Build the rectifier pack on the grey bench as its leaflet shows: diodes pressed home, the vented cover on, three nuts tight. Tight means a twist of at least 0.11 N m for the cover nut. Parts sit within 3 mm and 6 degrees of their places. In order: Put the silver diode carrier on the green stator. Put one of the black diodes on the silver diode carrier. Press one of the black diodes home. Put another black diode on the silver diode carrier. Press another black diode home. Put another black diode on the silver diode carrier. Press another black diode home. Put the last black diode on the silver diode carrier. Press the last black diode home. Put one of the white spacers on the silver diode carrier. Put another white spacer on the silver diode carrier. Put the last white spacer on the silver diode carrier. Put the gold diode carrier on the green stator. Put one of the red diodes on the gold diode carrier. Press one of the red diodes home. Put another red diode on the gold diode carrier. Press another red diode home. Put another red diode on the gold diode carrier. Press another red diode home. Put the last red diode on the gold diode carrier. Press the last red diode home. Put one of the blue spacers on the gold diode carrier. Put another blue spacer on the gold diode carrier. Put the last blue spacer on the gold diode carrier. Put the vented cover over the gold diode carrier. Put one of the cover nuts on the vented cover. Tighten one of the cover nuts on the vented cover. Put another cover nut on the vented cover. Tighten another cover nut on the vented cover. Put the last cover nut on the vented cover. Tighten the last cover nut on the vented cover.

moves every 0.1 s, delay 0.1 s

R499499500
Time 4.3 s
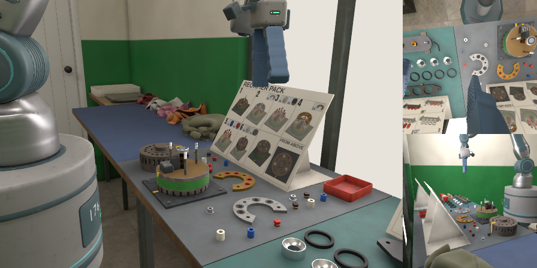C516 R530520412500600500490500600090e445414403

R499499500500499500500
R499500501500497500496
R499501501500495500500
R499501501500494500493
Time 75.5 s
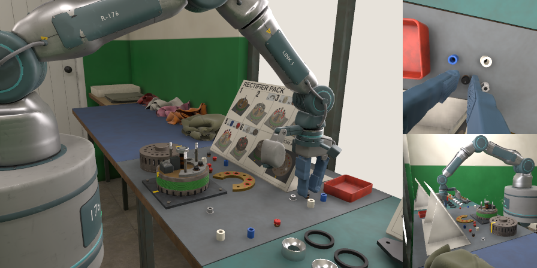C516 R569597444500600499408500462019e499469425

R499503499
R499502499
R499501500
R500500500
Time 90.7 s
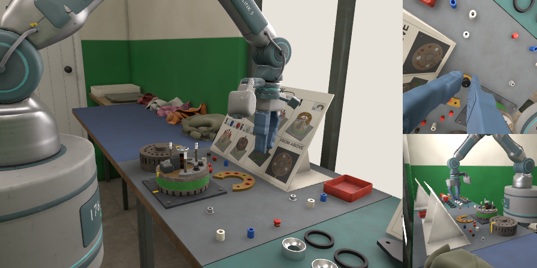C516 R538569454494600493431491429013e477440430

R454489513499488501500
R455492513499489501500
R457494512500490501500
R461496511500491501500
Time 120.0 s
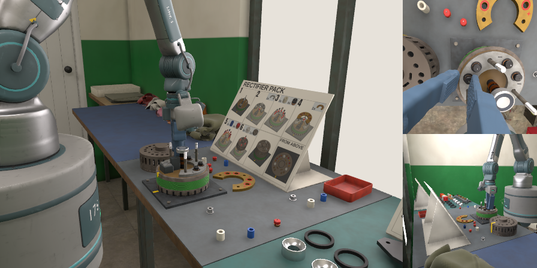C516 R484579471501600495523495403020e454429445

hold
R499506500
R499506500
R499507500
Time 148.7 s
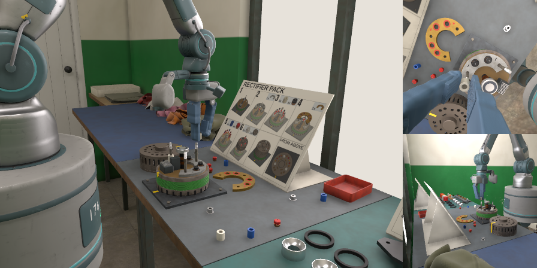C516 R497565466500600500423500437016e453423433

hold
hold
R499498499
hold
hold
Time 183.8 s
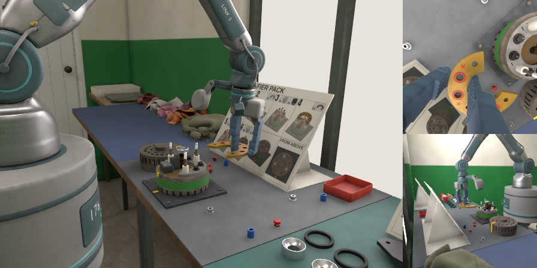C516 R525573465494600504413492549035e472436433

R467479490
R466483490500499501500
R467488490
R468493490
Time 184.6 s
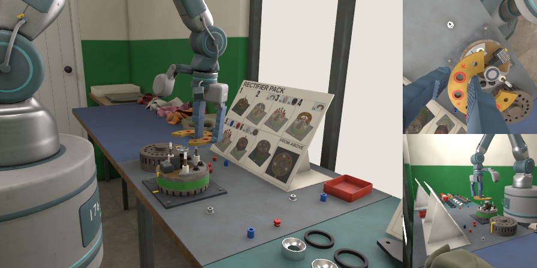C516 R499563458493600504413492548035e454422426

R489504496
R493506497
R496504498
hold
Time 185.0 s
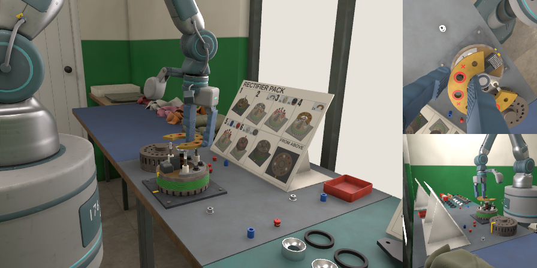C516 R494565456493600504413492548035e454421427

hold
hold
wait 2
R500499499
R499500498
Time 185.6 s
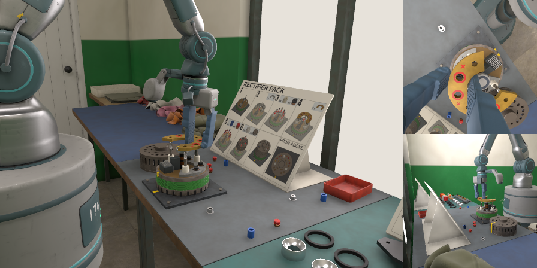C516 R493566456493600504413492548035e454422427

R499501498
R499501498
R499501499
R499500499
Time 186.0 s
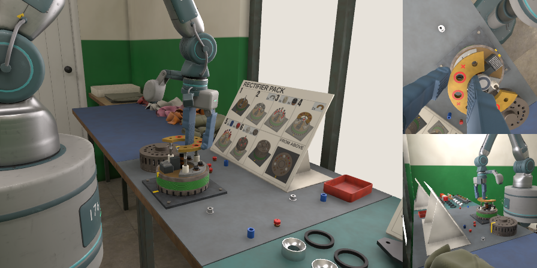C516 R494567456493600504413492548035e454422427

hold
R499499498
hold
hold
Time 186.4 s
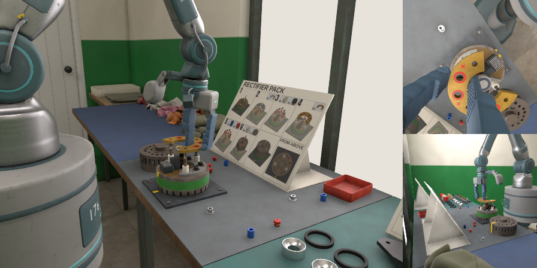C516 R494567456493600504413492548035e455422427

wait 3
R499499500
hold
hold
R499500499
hold
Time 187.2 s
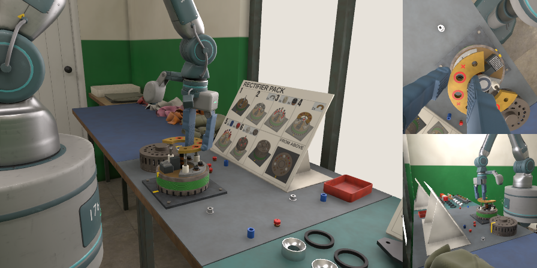C516 R494567456493600504413492548035e455422427

R499500499
hold
R499500499
hold
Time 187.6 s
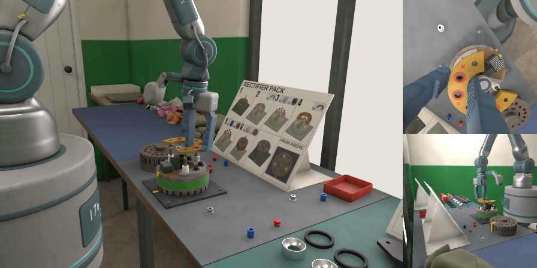C516 R494568456493600504413492548035e455423428

R500500499
hold
hold
R499499499
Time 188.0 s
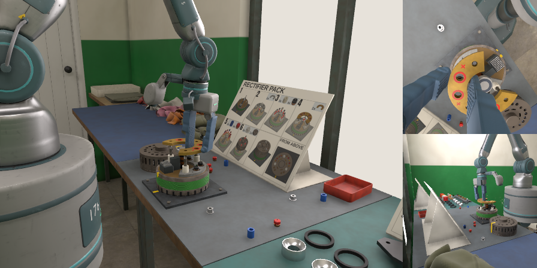C516 R494569456493600504413492548035e456423428

R499500499
hold
hold
R499499499
R499500499
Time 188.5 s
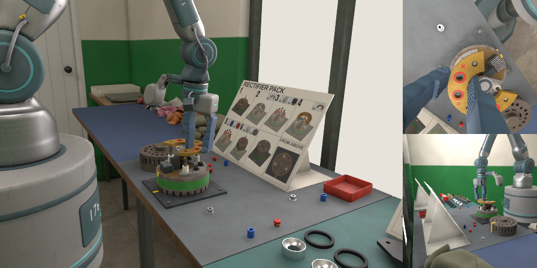C516 R494569456493600504413492548035e456423428

hold
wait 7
R499499499500500500515
R499499499500500500507
hold
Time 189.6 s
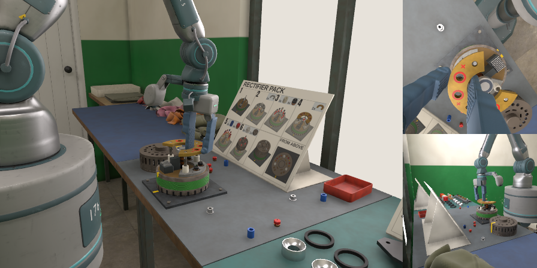C516 R494569456493600504413492548035e456423428

hold
hold
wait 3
R499498499
R499495499
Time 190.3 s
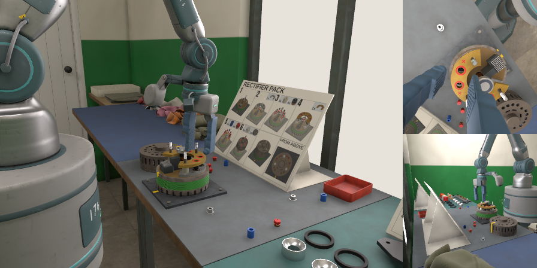C516 R494570456493600504413492548042e456423428

R499492499
R499490499
R499491498
hold
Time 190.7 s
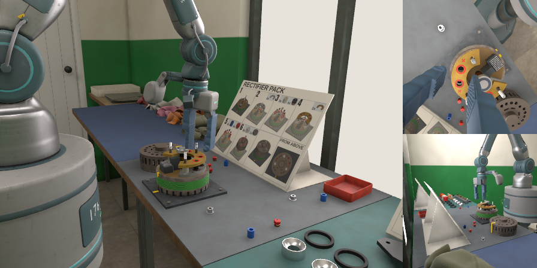C516 R494567456493600504413492548042e455422427

hold
hold
R501495503
R502491507500498500500
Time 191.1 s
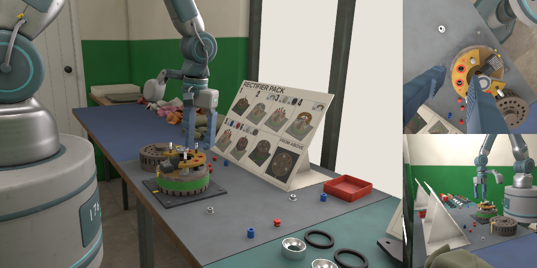C516 R494566456493600504413492548042e454422427

R503491514500496500500
R504494519501494500500
R506496526501492500500
R507498531500491500478
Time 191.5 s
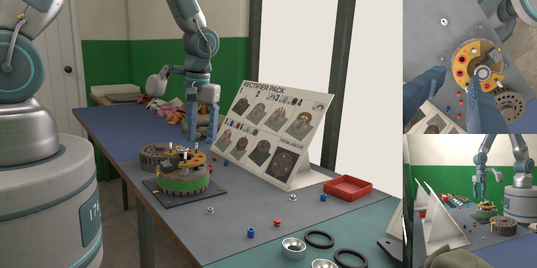C516 R495563462492600504410492543042e453422429

R509503537500490500500
R510508540500489500477
R511515540501488500500
R510522539501488500500
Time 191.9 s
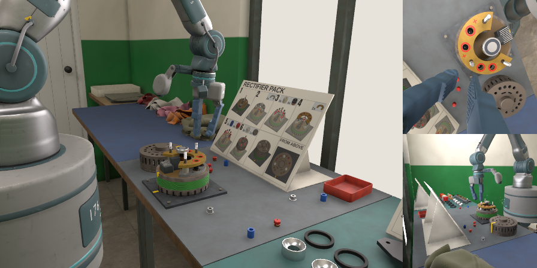C516 R499565477492600502405491530019e457428438

R508528535501489500500
R507530531501489499500
R506531523501490499500
R504530515501491499500
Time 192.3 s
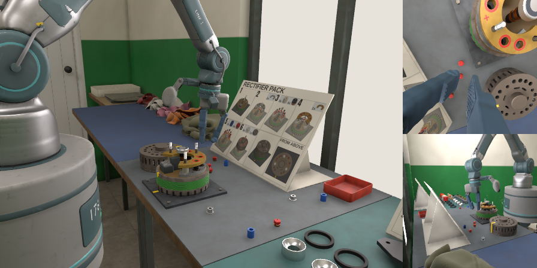C516 R504576493491600501401491513019e464440450

R502526508501492500500
R500522503501493500500
R500517500501495499500
R499514499501497499500
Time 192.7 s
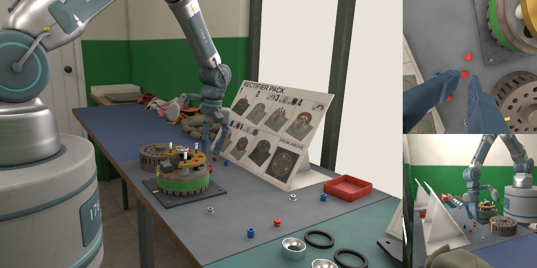C516 R505588498491600500400491500019e468449457

R499507499
R500502499500500500500
R500498499
hold
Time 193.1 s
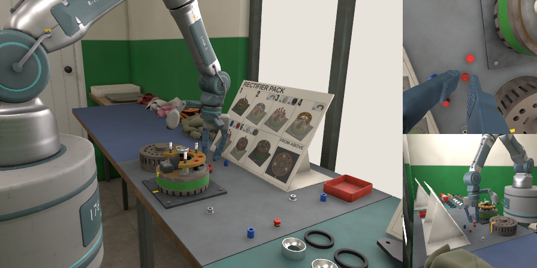C516 R505593498491600500400491497019e470452458

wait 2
R499500499
R498502499
R498504499500499500500
R498506499
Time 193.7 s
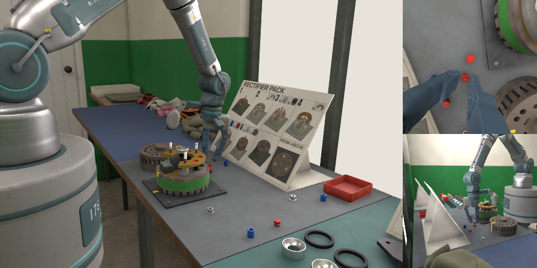C516 R505593498491600500400491498019e470452458

R498507499
R499507499
R500507499
R500506499
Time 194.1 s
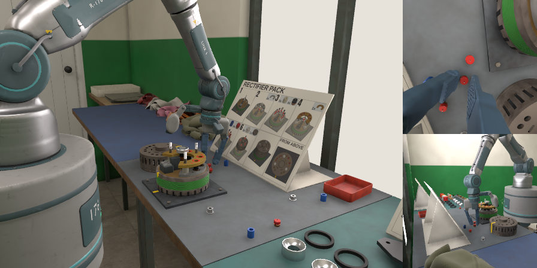C516 R505597498491600500400491497019e471454459

R499503499
R499502499
hold
R500500499
